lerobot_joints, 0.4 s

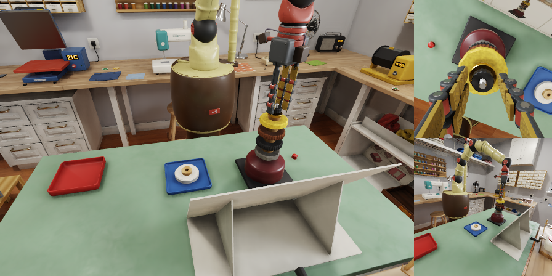R joints 0 23 20 77 0 60 -20, 685 1 275, 0 0 -100, 34 -94 0, 42. Torso joints 255. Base. Camera 1150 -380 547, -77 28 -57, 33 94 0
{"j1.pos": 0.0, "j2.pos": 22.7, "j3.pos": 20.4, "j4.pos": 76.9, "j5.pos": 0.0, "j6.pos": 59.6, "j7.pos": -20.1, "grip.pos": 32, "t1.pos": 255.0, "forward.pos": 0.0, "left.pos": 0.0, "turn_left.pos": 0.0}

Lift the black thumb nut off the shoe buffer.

{"j1.pos": 0.0, "j2.pos": 22.6, "j3.pos": 20.6, "j4.pos": 76.8, "j5.pos": 0.1, "j6.pos": 59.7, "j7.pos": 37.3, "grip.pos": 32, "t1.pos": 255.0, "forward.pos": 0.2, "left.pos": -0.2, "turn_left.pos": 0.0}
